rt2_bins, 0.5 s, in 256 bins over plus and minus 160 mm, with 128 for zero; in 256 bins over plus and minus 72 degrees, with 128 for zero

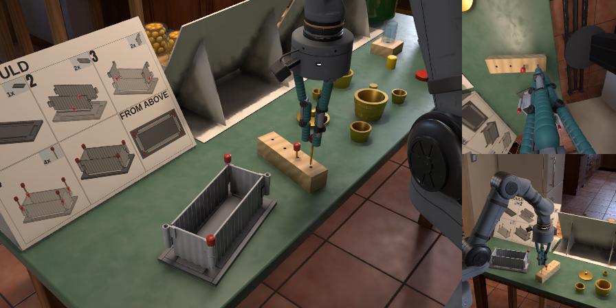R 500 -237 113, 0 0 -100, -88 -47 0, 12. Base. Camera 106 425 614, 55 -60 -58, -75 -66 -2

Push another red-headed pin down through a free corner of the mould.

0 137 167 160 128 128 128 254 128 128 128
